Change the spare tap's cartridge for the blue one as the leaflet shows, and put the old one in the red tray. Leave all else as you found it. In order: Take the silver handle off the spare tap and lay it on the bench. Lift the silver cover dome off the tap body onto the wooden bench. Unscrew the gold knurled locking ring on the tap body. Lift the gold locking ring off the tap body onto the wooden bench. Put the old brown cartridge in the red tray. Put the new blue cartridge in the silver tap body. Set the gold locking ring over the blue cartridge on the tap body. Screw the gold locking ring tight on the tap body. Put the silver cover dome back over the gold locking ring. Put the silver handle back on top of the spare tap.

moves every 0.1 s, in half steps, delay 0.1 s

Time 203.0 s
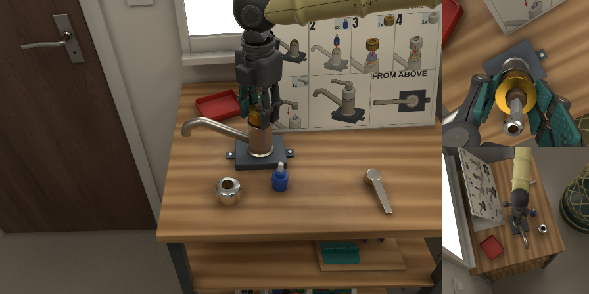C543 R515617404500600500575500434047e622539355

R496500502498396499500
R496500502498398499500
R496500502498398499500
R494500501499398502500
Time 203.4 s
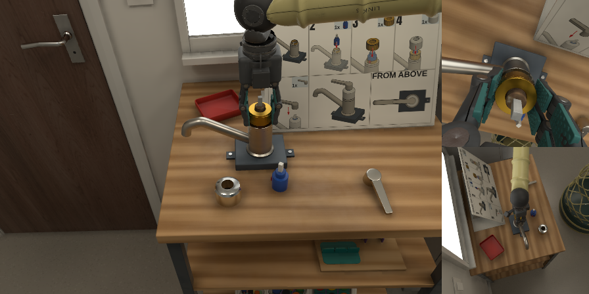C543 R515617404500600500600500508047e625546359

R494500501499398502500
R494500501499398502500
R493500500499398502500e506532513
R493500500499398502500
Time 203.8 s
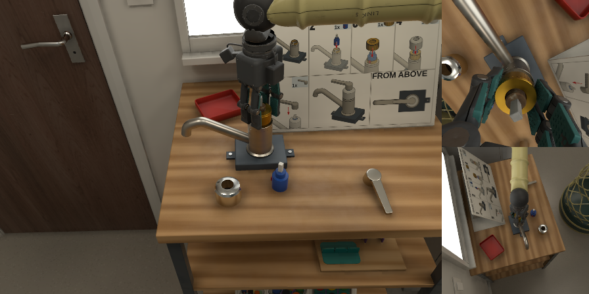C543 R515617404501600500565500576046e626551361

R493500500499398502500
R492500497498398503500
R492500497496398502500
R492500497496398502500
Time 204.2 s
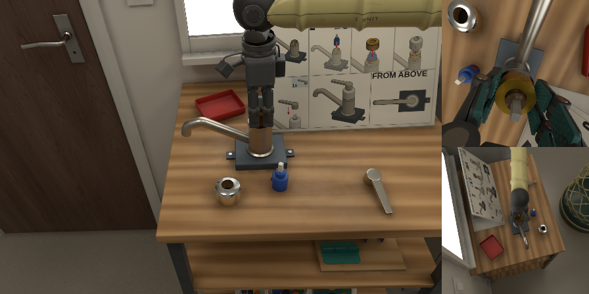C543 R515617404501600501493499600046e628557363

R492500497496398502500
R492500497496398502500
R492500497497398501500
R492500497497398501500e497526508
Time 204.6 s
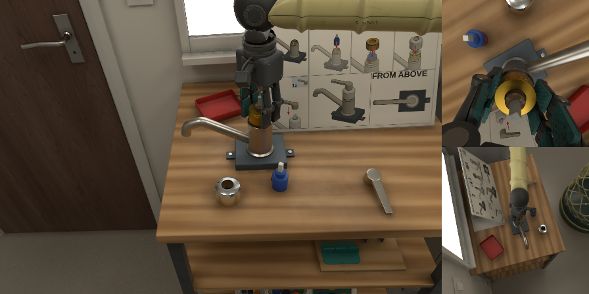C543 R515617404500600501425500566046e628561365

R492500497496398500500e496526507
R493500496496398500500e494522506
R493500496497404501500
R493500496498418499500
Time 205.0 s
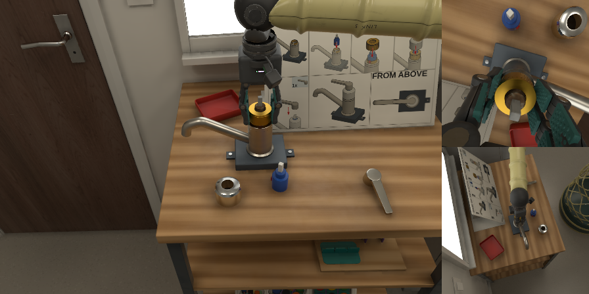C543 R515617404500600501400500494046e629566366

R493500496498440499514
R493500496498468499513
hold
hold
